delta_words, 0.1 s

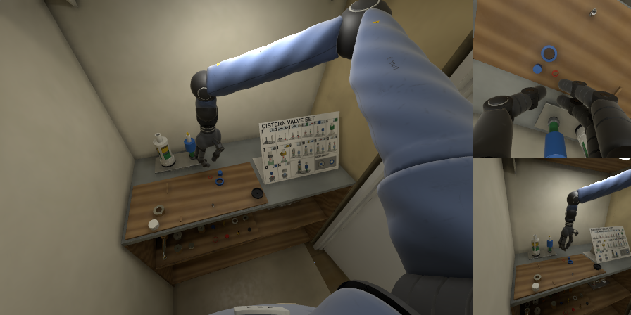R -124 589 585, -7 100 5, -81 -3 -59, 18, tips 0 -21 176, 15 20 179, -15 19 178. Camera 1539, 0 70 71, 100 0 0

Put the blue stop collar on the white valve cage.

R right 25 down 38 near 24 tipaway 0 open 1t500500500i500501500m500500500
